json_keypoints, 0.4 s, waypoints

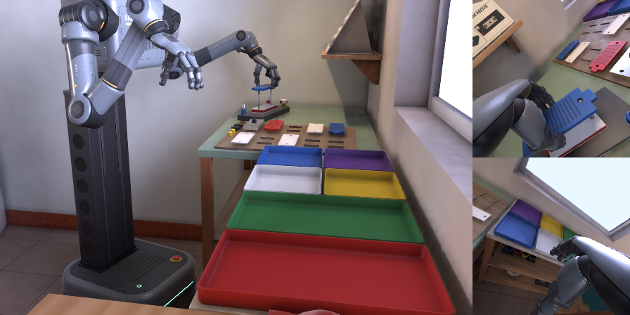R 453 -247 1042, 0 0 -100, 100 0 0, 96, tips 17 -13 122, 29 106 123, 6 107 125, -18 107 121. L 341 554 937, 0 -3 -100, -100 1 0, 50, tips 17 -13 124, 27 -80 125, 6 -80 124, -14 -43 57. Base. Camera 1195 -1297 1198, -46 85 -28, 88 47 0
{"right": {"points": [453.5, -246.6, 1161.6, 395.4, -246.6, 1041.6, 511.4, -246.6, 1041.6], "thumb": [16.8, -12.6, 122.0], "index": [29.1, 106.0, 123.5], "middle": [5.6, 106.9, 124.6], "ring": [-18.0, 106.8, 121.1]}, "left": {"points": [341.1, 557.8, 1057.2, 306.0, 554.0, 937.2, 376.5, 553.3, 937.3], "thumb": [17.2, -12.6, 123.6], "index": [26.5, -79.6, 124.7], "middle": [5.6, -79.5, 124.3], "ring": [-13.5, -42.8, 56.8]}, "base": [0.0, 0.0, 0.000]}

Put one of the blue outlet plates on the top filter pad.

{"left": {"points": [341.6, 558.7, 1025.6, 313.7, 554.8, 905.6, 369.8, 554.2, 905.7], "thumb": [18.5, -34.0, 120.4], "index": [25.6, -68.5, 123.4], "middle": [5.6, -68.7, 122.1], "ring": [-13.5, -42.9, 56.8]}}
